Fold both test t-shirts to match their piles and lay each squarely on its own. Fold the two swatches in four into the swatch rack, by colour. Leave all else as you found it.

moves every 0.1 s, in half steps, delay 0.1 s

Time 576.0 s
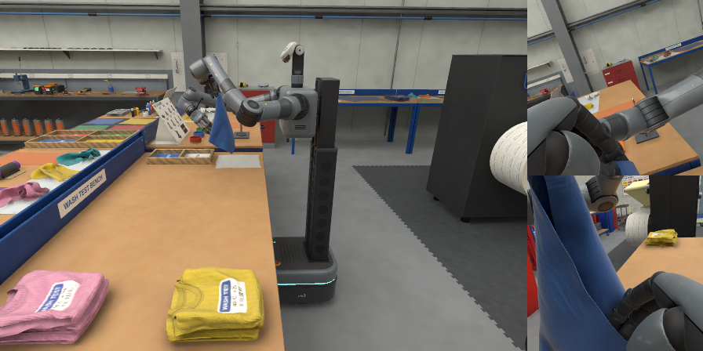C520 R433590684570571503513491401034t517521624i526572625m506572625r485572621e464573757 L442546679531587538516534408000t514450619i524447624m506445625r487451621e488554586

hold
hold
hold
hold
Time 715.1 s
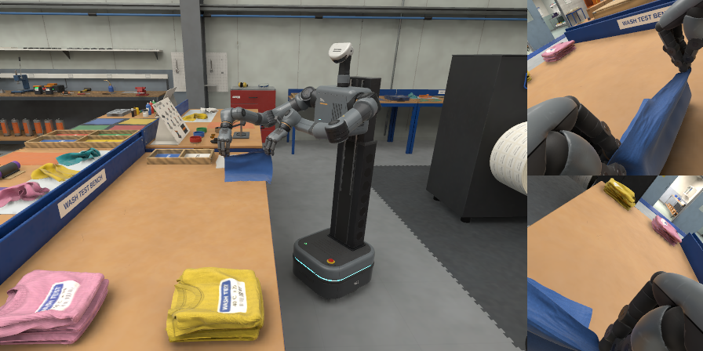C520 R454622664499600494487493401000t512547622i523546624m506555628r487548621e510592759 L510618667476597509558507581000t516454621i524442625m506445624r487451621e585578606

R499512462507500500500 L506518462509498492500e528498476
R499514464507500500500 L505518466509498492500
R500514467507500500500 L506520469509498492500
R500518467507500500500 L506524469509498492500
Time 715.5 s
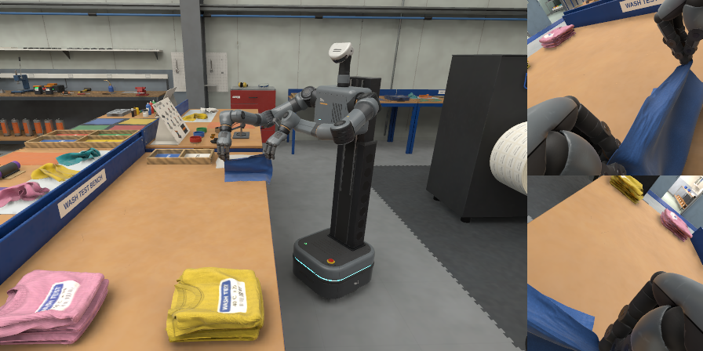C520 R454624656499600499487499401000t512547622i523546624m506555628r487548621e508591750 L511621659481597514556499583000t516454621i524442625m506445624r487451621e590577602

R500520467507500500500 L504528471509496492500
R502524471507500500500 L504532471510494490500
R502526474509498502500 L505534474510496490500
R501526476509498502500 L505536474509496492500
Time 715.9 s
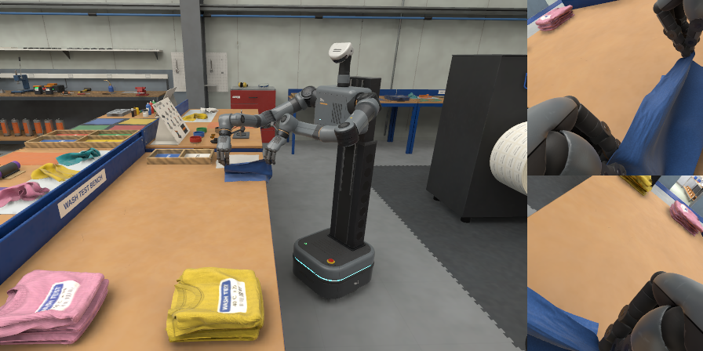C520 R455629649500600505487505401000t512547622i523546624m506555628r487548621e508590742 L511627653487597519553490585000t516454621i524442625m506445624r487451621e594579600

R501528476507500500500 L505536476509494492500
R501530478507500500500 L505538476512494491500
R502532481507498500500 L504538481513494490500e515508494
R500530483507498500500 L504538481513494490500e511506496
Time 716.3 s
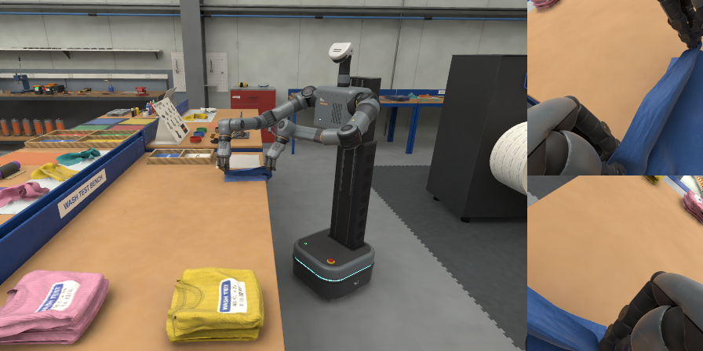C520 R456636645500599512488512401000t512547622i523546624m506555628r487548621e508589735 L511634648492596525548482586000t516454621i524443625m506445624r487451621e597582599

R499530484506498499500 L502536484513494492500
R500522487504500501500 L502532487512496494500
R500516493504500501500 L503524492508498496500
R500510497 L504514495504498498500
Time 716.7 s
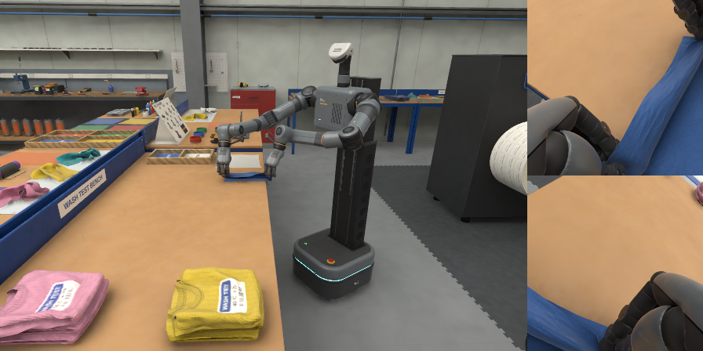C520 R456642642501599516490516402000t512547622i523546624m506555628r487548621e509588728 L511641645497594533543472586000t516454621i524443625m506445624r487451621e599583599

hold
hold
R498498499
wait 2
R499492504497500500500 L505494504499502502500
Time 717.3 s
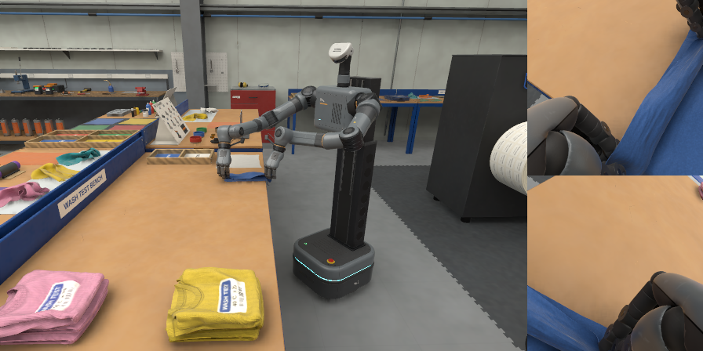C520 R456643641501599517490517402000t512547622i523546624m506555628r487548621e510588727 L511643644497594534542470586000t516454621i524443625m506445624r487451621e599584599

R498482509494500501500 L504484508498504503500
R498474516494502501500 L505474514494504505500
R497470520492502501500 L505468516492504507500
R498468523492502501500 L504466521491506508500
